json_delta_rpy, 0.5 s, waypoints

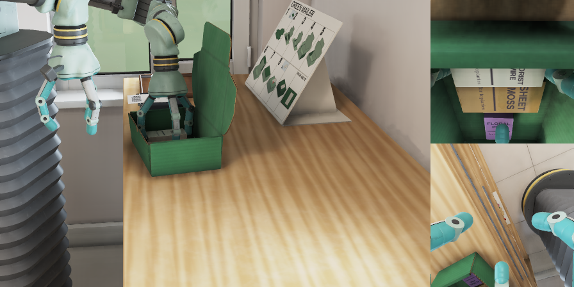R 444 -239 951, 0 0 -100, -87 50 0, 74, tips 0 -45 147, 39 23 146, -39 22 147. L 499 109 816, 9 -15 -99, 45 89 -9, 104, tips 0 58 146, 58 -34 147, -48 -28 146. Base. Camera 1042 -1345 1355, -27 90 -34, 96 28 0

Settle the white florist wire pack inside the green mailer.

{"right": {"position": {"x": 0.1, "y": -0.1, "z": -0.1}, "rotation": {"roll": -0.1, "pitch": 0.0, "yaw": 0.0}, "thumb": {"thumb_x": 0.0, "thumb_y": -0.4, "thumb_z": 0.0}, "index": {"index_x": -0.2, "index_y": 0.2, "index_z": -0.1}, "middle": {"middle_x": -0.6, "middle_y": 0.1, "middle_z": 0.0}}, "left": {"position": {"x": 0.3, "y": 0.9, "z": -11.0}, "rotation": {"roll": 0.0, "pitch": -0.1, "yaw": 0.0}, "grip": 0.72, "thumb": {"thumb_x": 0.0, "thumb_y": -1.8, "thumb_z": 0.0}, "index": {"index_x": -1.8, "index_y": 1.9, "index_z": 0.4}, "middle": {"middle_x": -0.1, "middle_y": 0.0, "middle_z": -0.1}}}
